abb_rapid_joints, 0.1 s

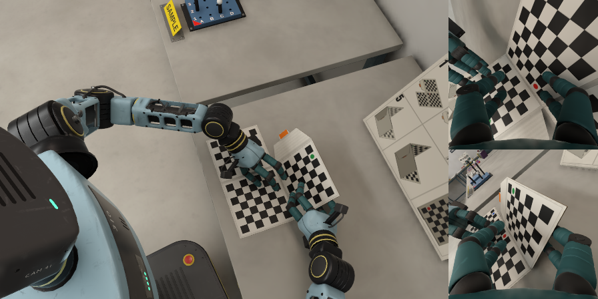R joints 29 34 -52 95 75 -35 81, 514 -2 70, 37 78 -50, 69 -59 -42, 58, tips 19 -37 131, 19 38 131, -19 36 131, -19 -37 131. L joints 9 42 -32 110 64 -51 -34, 455 93 41, 34 -65 -68, -30 61 -73, 58, tips 19 37 131, 19 -37 131, -19 -37 131, -19 37 131. Torso joints 767. Base. Camera 236 -164 938, 15 40 -91, 89 -44 -4
T_ROB_R: MoveAbsJ [29.2,33.9,-51.6,95.0,75.2,-35.1,81.4], vmax, fine, tool0;
T_ROB_R: g_MoveTo 58.3;
T_ROB_R: Set_thumb [18.6,-36.7,131.3];
T_ROB_R: Set_index [18.6,37.7,130.9];
T_ROB_R: Set_middle [-18.6,36.5,131.1];
T_ROB_R: Set_ring [-18.6,-37.3,131.0];
T_ROB_L: MoveAbsJ [9.3,41.9,-32.4,110.0,64.2,-51.0,-34.1], vmax, fine, tool0;
T_ROB_L: g_MoveTo 57.5;
T_ROB_L: Set_thumb [18.5,37.2,131.1];
T_ROB_L: Set_index [18.6,-36.5,131.2];
T_ROB_L: Set_middle [-18.6,-36.5,131.2];
T_ROB_L: Set_ring [-18.6,37.4,131.1];
Set_torso [766.6];
Set_base [0.0,0.0,0.0];

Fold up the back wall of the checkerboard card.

T_ROB_R: MoveAbsJ [28.9,35.9,-53.3,97.1,77.4,-35.5,69.1], vmax, fine, tool0;
T_ROB_R: g_MoveTo 56.6;
T_ROB_R: Set_thumb [18.6,-36.9,131.3];
T_ROB_R: Set_index [18.6,36.6,130.9];
T_ROB_R: Set_middle [-18.6,37.3,130.7];
T_ROB_L: MoveAbsJ [8.7,41.5,-33.0,108.0,64.8,-50.0,-36.3], vmax, fine, tool0;
T_ROB_L: g_MoveTo 87.9;
T_ROB_L: Set_thumb [18.5,67.3,127.0];
T_ROB_L: Set_index [18.6,-36.9,131.3];
T_ROB_L: Set_middle [-18.6,-36.9,131.3];
T_ROB_L: Set_ring [-18.6,64.5,128.1];
Set_torso [765.3];
Set_base [-0.1,-0.1,0.0];
